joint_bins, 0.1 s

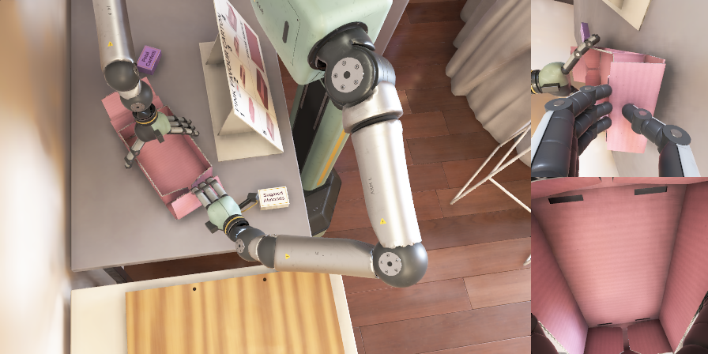R joints 78 21 -106 99 -63 -7 -23, 429 -19 35, -9 17 -98, -99 -15 7, 126, tips 0 -102 125, 23 103 128, 0 101 130, -23 100 130. L joints 44 75 -91 112 -14 25 36, 382 169 79, 14 -87 -47, -7 47 -88, 11, tips 0 12 142, 23 -18 147, 0 -16 146, -23 -16 146. Torso joints 815. Base. Camera 534 605 1285, -24 -31 -92, -89 45 8

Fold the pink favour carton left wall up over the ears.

128 128 128 128 128 128 128 255 128 128 128 128 128 128 128 129 127 128 128 128 124 126 127 124 133 132 125 60 128 130 128 128 125 128 128 125 128 128 125 128 128 128 128 128
